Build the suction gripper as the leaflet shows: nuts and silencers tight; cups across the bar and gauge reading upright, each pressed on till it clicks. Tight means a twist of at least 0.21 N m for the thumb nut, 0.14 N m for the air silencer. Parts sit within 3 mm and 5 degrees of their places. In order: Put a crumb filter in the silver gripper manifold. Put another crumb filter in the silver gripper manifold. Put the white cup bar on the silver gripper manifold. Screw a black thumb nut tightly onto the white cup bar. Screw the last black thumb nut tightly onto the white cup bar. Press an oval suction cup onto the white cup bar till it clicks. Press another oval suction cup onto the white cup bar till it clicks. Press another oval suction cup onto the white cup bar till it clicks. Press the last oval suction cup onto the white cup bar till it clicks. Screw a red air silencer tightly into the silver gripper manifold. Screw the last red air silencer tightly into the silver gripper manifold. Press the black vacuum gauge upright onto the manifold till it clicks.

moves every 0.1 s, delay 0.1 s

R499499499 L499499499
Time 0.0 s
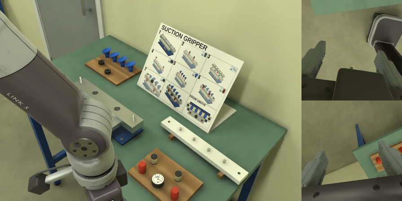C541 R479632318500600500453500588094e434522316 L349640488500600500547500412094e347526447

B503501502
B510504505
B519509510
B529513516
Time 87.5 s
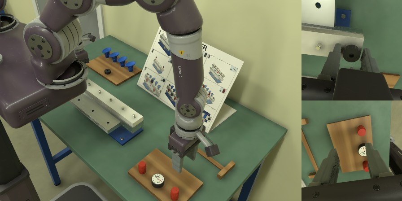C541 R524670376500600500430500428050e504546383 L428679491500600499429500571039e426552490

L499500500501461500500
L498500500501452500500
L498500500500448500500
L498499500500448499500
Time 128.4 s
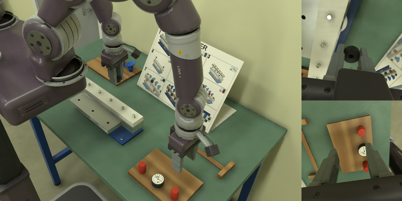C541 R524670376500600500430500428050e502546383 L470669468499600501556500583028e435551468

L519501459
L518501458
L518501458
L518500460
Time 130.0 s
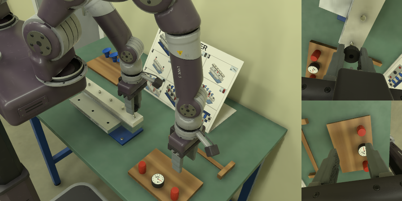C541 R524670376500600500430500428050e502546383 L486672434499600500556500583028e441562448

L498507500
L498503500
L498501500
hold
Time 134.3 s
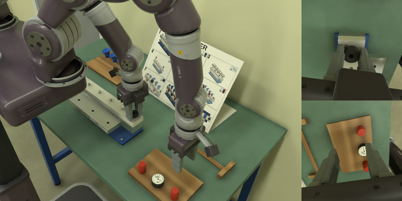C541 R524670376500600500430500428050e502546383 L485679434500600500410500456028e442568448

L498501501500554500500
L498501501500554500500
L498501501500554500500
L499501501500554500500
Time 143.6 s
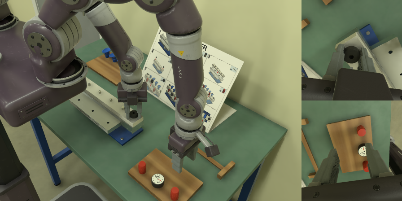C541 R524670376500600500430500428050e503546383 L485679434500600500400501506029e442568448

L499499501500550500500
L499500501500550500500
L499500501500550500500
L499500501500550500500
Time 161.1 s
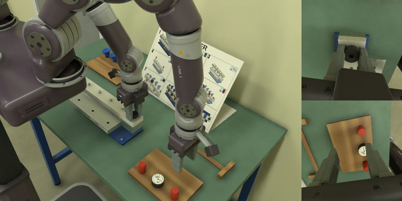C541 R524670376500600500430500428050e503546383 L485679434501600500417500444028e444567447

L499500500500549500500
L499500500500549500500
L499500500500550500500
L499500500500550500500
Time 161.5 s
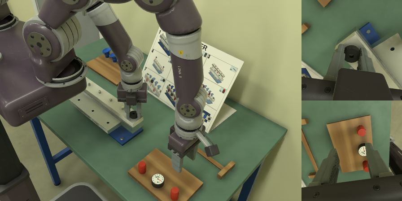C541 R524670376500600500430500428050e503546383 L485679434500600500401500515028e444567447

L499500500500550500500
L499500500500550500500
L499500500500550500500
L499500500500548500500
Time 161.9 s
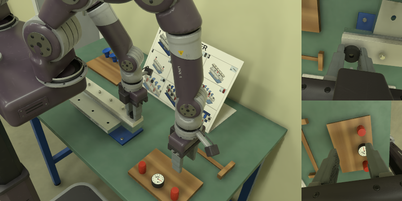C541 R524670376500600500430500428050e503546383 L485679434500600499438500579028e444567447

L499500501500541500500
L499500501500532500500
L499500501500518500500
L499500501500506500500
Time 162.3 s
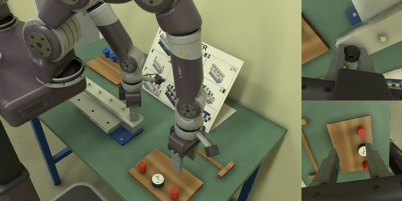C541 R524670376500600500430500428050e503546383 L485679434499600500495500600028e444567447

hold
hold
L499500501500500500514
L499500501500500500512
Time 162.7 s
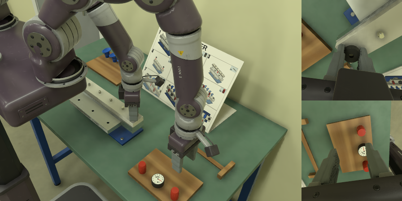C541 R524670376500600500430500428050e503546383 L485679434499600500501500600028e444567447

hold
L499499500
hold
hold
L499499500500492499500
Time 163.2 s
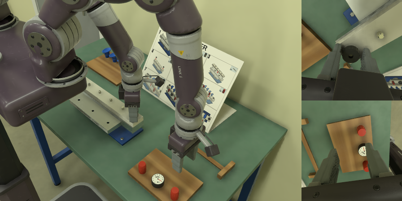C541 R524670376500600500430500428050e503546383 L485680435499600500501500600040e444567447

L499499500500480499500
L498499500500467500500
L498499500500455500500
L499499500500449500500
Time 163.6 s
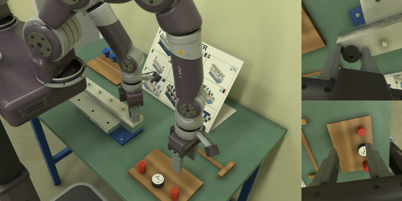C541 R524670376500600500430500428050e503546383 L485680435500600500465500593040e444567447

L499499500500447500500
L499500500500446500500
L499500500500446500500
L499499500500447500500
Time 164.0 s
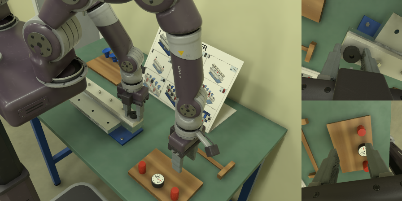C541 R524670376500600500430500428050e503546383 L485680434500600500408500539040e444567447

L499498501500447500500
L498498501500447500500
L498499500500447500500
L498499500500447500500
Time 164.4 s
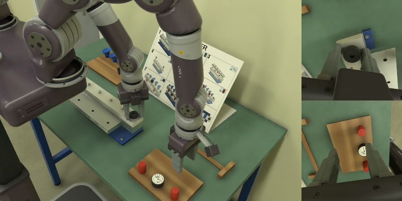C541 R524670376500600500430500428050e503546383 L485680434500600500408500462040e444567447

L499499500500447500500
L499499500500447500500
L499500500500447500500
L499499500500447500500
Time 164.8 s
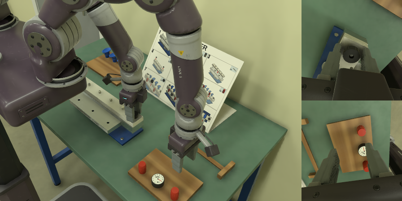C541 R524670376500600500430500428050e503546383 L485680434500600500464500407040e444567447

L498499501500447500500
L498499501500447500500
L499499500500447500500
L499499500500447500500
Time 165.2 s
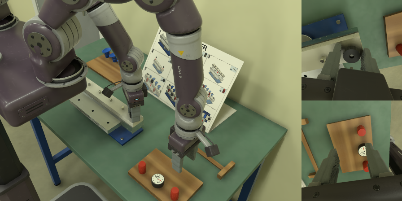C541 R524670376500600500430500428050e503546383 L485680434500600501541501409040e444567447

L499499500500447499500
L499499500500447499500
L499499500500447500500
L498500500500447500500
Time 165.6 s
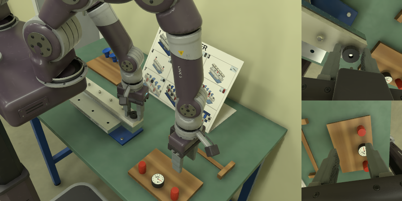C541 R524670376500600500430500428050e503546383 L486679434500600500594500467040e444567447

L499500500500447499500
L499499500500446499500
L498498501500447500500
L498499501500452500500
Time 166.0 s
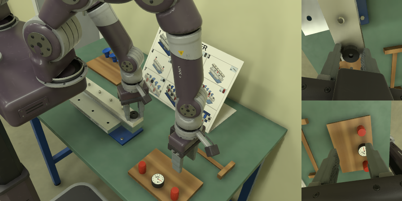C541 R524670376500600500430500428050e503546383 L486680434500600500589500545040e445567447

L499499500500460500500
L499499500500473500500
L499499500500488500500
hold
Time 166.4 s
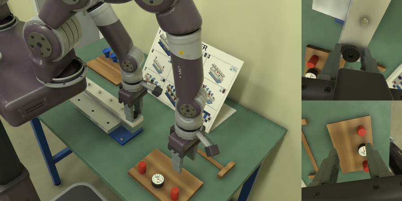C541 R524670376500600500430500428050e503546383 L486679434499600500556500583040e445567447

hold
L498499500500500499493
hold
L499499501500501500493
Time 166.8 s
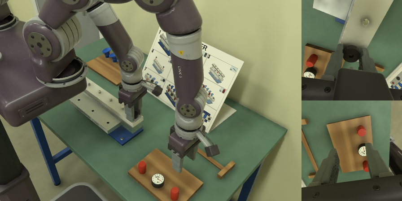C541 R524670376500600500430500428050e503546383 L486679434500600500555500583033e444567447

L499500501
L499500501500500500493
hold
hold
hold
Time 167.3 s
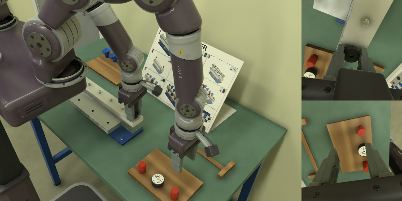C541 R524670376500600500430500428050e503546383 L485679434500600500556500583029e444567447

L499500501500513500500
L499500501500527500500
L499500501500539500500
L499500501500547500500
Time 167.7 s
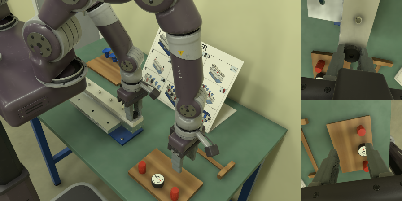C541 R524670376500600500430500428050e503546383 L486679434500600500576500565029e444567447

L499500501500550500500
L499500501500551500500
L499500501500551500500
L499500501500552500500
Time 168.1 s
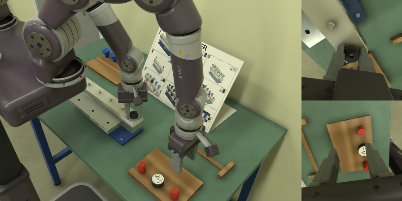C541 R524670376500600500430500428050e503546383 L485679434500600500599500487029e445567447

L499500501500552500500
L499500501500550500500
L499500501500542500500
L499500501500533500500
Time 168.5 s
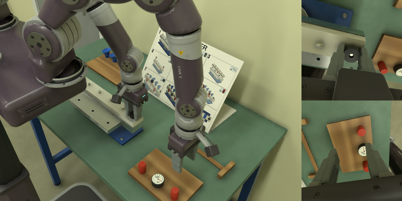C541 R524670376500600500430500428050e503546383 L485679434500600500571500429029e445567447

L499500501500519500500
hold
hold
L499500501500514500500
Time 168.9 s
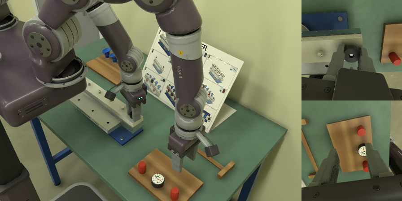C541 R524670376500600500430500428050e503546383 L485680434500600500552500415029e445567447

L499500501500527500500
L499500501500532500500
L499500500500531500500
L499500500500520500500
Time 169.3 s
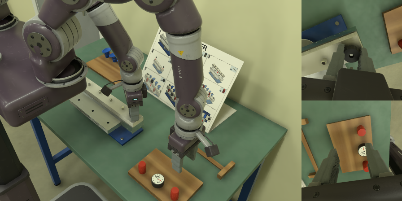C541 R524670376500600500430500428050e503546383 L485680434500600500517500401029e445567447

hold
hold
hold
L499500501500514500500
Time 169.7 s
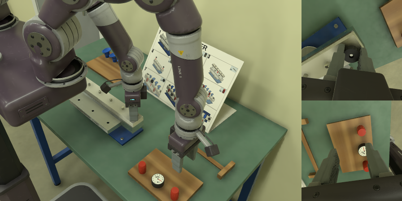C541 R524670376500600500430500428050e503546383 L485680434500600500505500400028e445567447

L499500501500528500500
L499500501500533500500
L499500501500531500500
L499500501500520500500
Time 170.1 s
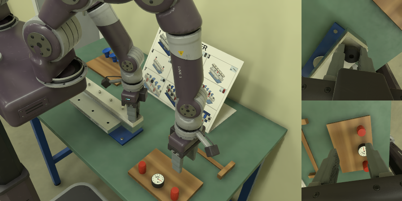C541 R524670376500600500430500428050e503546383 L485680434500600500468500405028e445567447

L498500501
hold
hold
L498500501500501500515
hold
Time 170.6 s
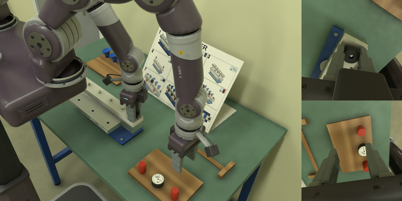C541 R524670376500600500430500428050e503546383 L485680434500600500458500409028e445567447

hold
hold
L499498500
L499497499
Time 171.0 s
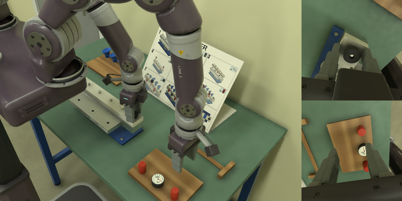C541 R524670376500600500430500428050e503546383 L485680434500600500457500410043e445567447

L499494500
L499489501
L499487501
L498486500
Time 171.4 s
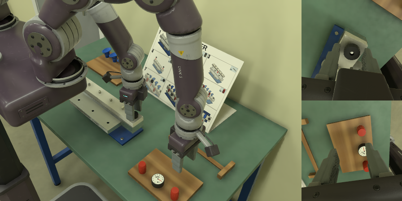C541 R524670376500600500430500428050e503546383 L485677434500600500457500410043e444565447

L498488500
hold
hold
hold
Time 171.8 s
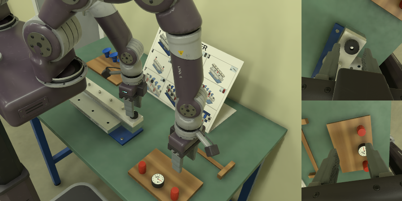C541 R524670376500600500430500428050e503546383 L485673434500600500457500410043e443561448

L497499510500496500500
L495498522500492500500
L493497534500489499500
L492496543500488499500
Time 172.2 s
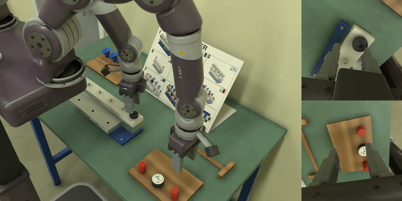C541 R524670376500600500430500428050e503546383 L484673440500600500464500407043e443560450

L490498546500487500500
L490500546501486500500
L488500547501485501500
L487499547501485501500
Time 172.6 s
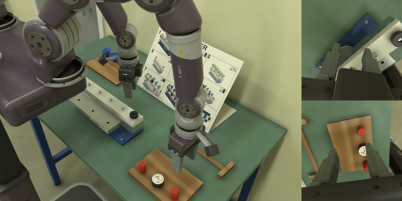C541 R524670377500600500430500428050e503546383 L480672460501600500484500401043e443556462

L486500546501484500500
L487500545501484500500
L487501546500484500500
L488501547501483500500
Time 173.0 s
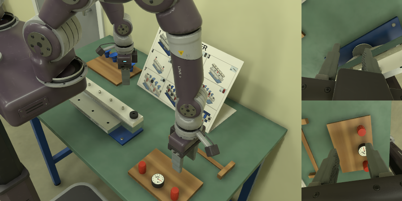C541 R524670376500600500430500428050e503546383 L475673482500600499511499401043e441554479

L489502547501483500500
L489502545501483500500
L488502545501483500500
L488503545501484500500
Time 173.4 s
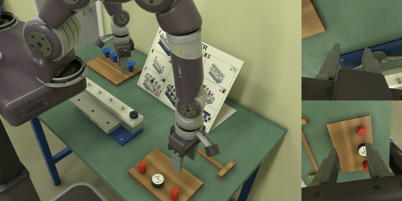C541 R524670377500600500430500428050e503546383 L471674500500600500533500405043e439555488

L491506545501484500500
L494508544501485500500
L498510544501486500500
L503513544501486500500
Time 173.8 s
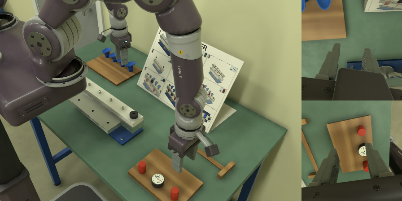C541 R524670377500600500430500428050e503546383 L468678521500600500556500417043e436561504

L507517543501487500500
L510519540501488500500
L511520533501490500500
L510520526501493499500
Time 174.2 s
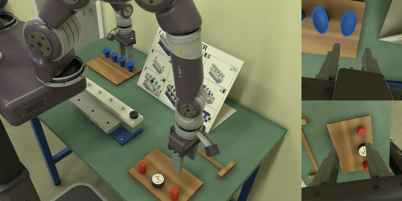C541 R524670377500600500430500428050e503546383 L472685536499600500569500427043e436571511

L508518516
L505514508501499499500
L502508503
hold
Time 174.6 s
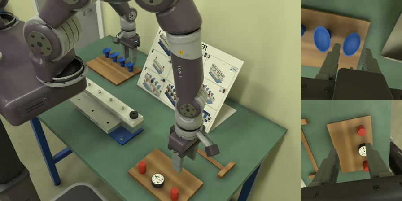C541 R524670377500600500430500428050e503546383 L475692542499600500572500430043e437583514

hold
hold
L499503500500505500500
L498508501500510500500
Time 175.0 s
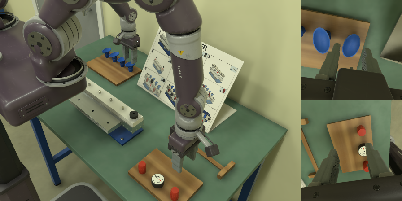C541 R524670376500600500430500428050e503546383 L475692543500600500571500430043e437584514

L497512501500511500500
L497514500500509500500
L498514500500505499500
L498514500
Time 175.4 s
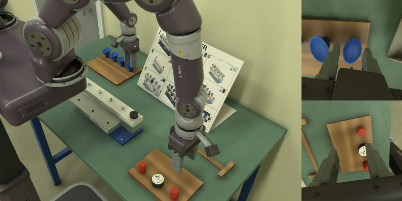C541 R524670377500600500430500428050e503546383 L475698543499600500560500420043e436589515

L499512500
L499509499
L500504500
L499501500
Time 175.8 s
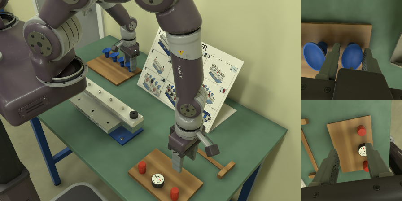C541 R524670377500600500430500428050e503546383 L475703543500600500560500420043e436595515

hold
hold
L499499500500500500493
hold
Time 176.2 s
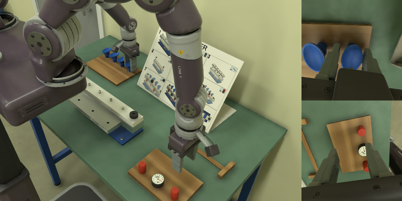C541 R524670376500600500430500428050e503546383 L475703543500600500560500420043e436595515

hold
L499499500500500500493
hold
L498499500500500500493
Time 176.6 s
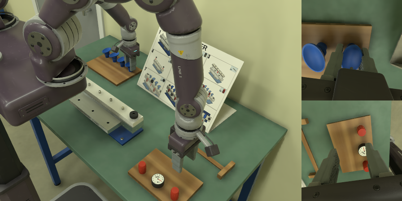C541 R524670376500600500430500428050e503546383 L475703543500600500560500420033e436596514

hold
hold
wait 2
L499490499
L499480497
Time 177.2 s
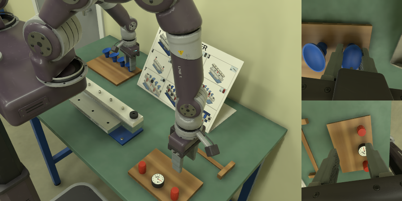C541 R524670377500600500430500428050e503546383 L475703543500600500560500420033e436596514

L496474487500498500500
L492474476500496500500
L491475466500494500500
L490478460499493501500
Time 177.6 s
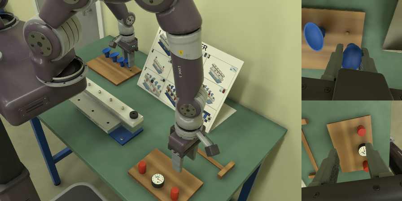C541 R524670377500600500430500428050e503546383 L473693536501600501563501423033e437582512

L490480459499493501500
L491481459499493500500
L495483459499495500500
L499486459499497501500
